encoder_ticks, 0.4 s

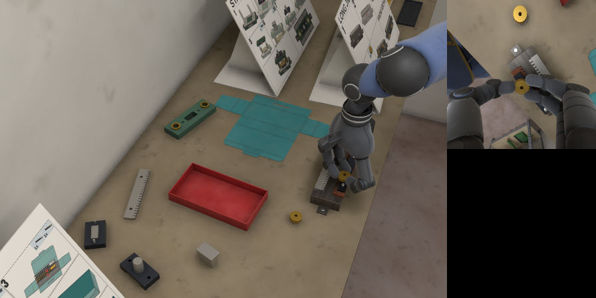R joints 156 35 -117 130 -67 49 -158, 493 -137 63, 0 0 -100, 94 -35 0, 15, tips 0 -22 158, 15 16 160, -15 15 160. Torso joints 236. Base. Camera 86 670 987, 50 -52 -69, -73 -69 -1
3823,2446,716,3522,1283,2607,250,15,0,-22,158,15,16,160,-15,15,160,236,0,0,2048

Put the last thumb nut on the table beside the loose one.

3827,2443,731,3505,1265,2628,356,0,0,-15,155,15,9,156,-15,9,157,236,0,0,2048
